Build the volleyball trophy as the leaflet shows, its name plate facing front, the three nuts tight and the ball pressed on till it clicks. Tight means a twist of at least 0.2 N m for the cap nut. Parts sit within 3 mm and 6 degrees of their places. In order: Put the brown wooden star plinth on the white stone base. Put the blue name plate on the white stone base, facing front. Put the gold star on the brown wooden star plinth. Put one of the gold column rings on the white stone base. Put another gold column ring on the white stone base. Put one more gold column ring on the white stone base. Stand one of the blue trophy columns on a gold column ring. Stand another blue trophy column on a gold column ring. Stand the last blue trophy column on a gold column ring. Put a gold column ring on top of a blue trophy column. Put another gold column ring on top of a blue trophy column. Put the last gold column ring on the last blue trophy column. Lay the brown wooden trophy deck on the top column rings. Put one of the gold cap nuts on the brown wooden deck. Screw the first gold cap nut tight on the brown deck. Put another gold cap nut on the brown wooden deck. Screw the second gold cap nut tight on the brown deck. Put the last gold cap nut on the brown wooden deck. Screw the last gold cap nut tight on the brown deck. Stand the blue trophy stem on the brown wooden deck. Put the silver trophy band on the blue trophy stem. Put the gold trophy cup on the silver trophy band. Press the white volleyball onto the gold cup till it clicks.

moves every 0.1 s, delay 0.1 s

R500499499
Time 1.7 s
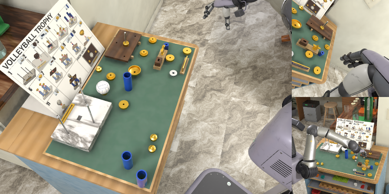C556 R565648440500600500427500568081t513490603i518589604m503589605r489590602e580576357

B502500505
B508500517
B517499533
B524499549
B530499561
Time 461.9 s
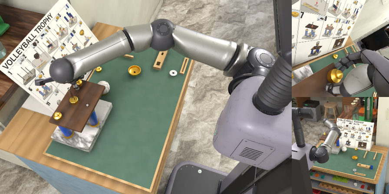C556 R439671387499600501499499600036t513515605i519563606m505563605r492534555e511618388

hold
R500499499500493499500
R500498499500484499500
R501498499500473500500
R501498499499464500500e517489534
R502499499499459500500
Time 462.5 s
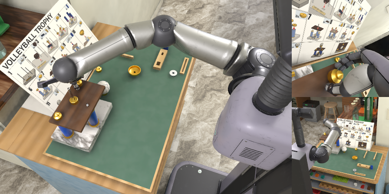C556 R439671387500600501478499598036t513515605i519563606m506563605r492534555e514615395

R501499499500457500500
R501499499500457500500
R501499499500457500500e522500532
R501499499500457500500
R501499499500457500500
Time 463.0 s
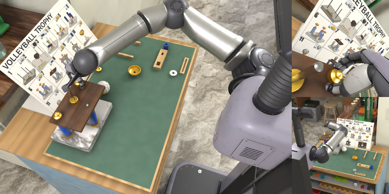C556 R439670387500600501428499569036t513515605i519563606m506563605r492534555e522613407

R501499499500457500500e519509524
R501499499499458500500
R501500500499458500500
R500498500500457500500
R500499500500457500500e505518509
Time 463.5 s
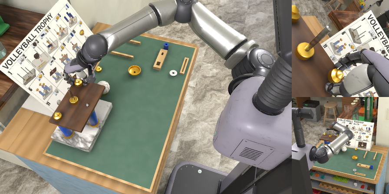C556 R439671387500600500400500505036t513515605i519563606m506563605r492534555e531618418

R500498499500457500500
R500500499500457500500
R500500499500456501500
R500500498500456501500
R500500498500457501500
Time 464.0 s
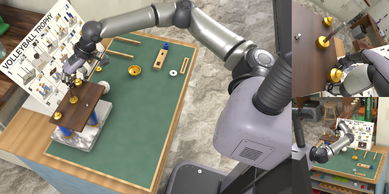C556 R439671388500600500417500444036t513515605i519563606m506563605r492534555e528626417

R501499498500463500500
R501499498500471500500
R501499498500483500500
R501499498
hold
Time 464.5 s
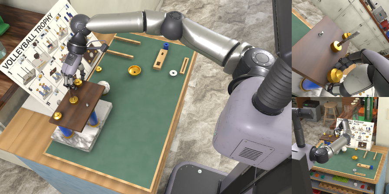C556 R439671387500600499449499414036t513515605i519563606m506563605r492534555e522629410

hold
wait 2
R500499500
R500499500501500500500
hold
hold
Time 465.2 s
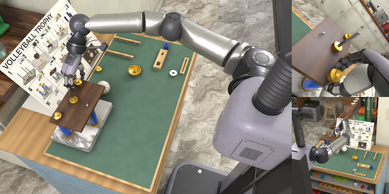C556 R439671388500600500451500413036t513515605i519563606m506563605r492534555e521629410

Rt500506500i501495500m500495500
Ri501494500
R501500499t500506500i500494500m500494500
Rt500506500i500493500m500494500
Rt500506500i500493500m500494500
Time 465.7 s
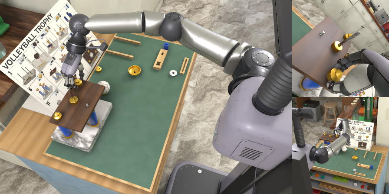C556 R439671388500600500451500413025t513520605i520558606m506559605r492534555e521629410

Rt500501499i500499499m500494499
Rt500506498i499496498m499498498
Rt501512497i499494498m499496498r500500498
Rt501514496i499492498m499495497
Rt501511497i499494498m500495498r500500497
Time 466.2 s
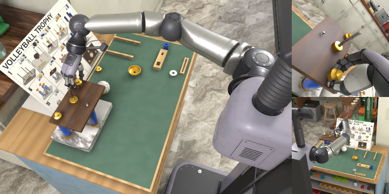C556 R439671388500600500451500413020t513522605i520555605m505556605r492534555e521629410

Ri498493498
Rt501509498r500500498
Rr500500498
hold
Rt501510497r500500498
hold
Rt501511497r500500498
Rr500501498
hold
Rt501512497
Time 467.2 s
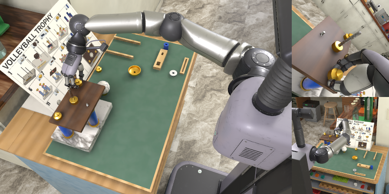C556 R439671388500600500451500413020t513523604i520555605m505555605r492535548e521629410

R500498499500501500500i499492498r500501499
R500498499500506500500m500494498e504503505
R500498499500512500500t501513497
R501498499500520501500r499501499
R501498499500527501500t501514496i498492498
R501498499500531501500
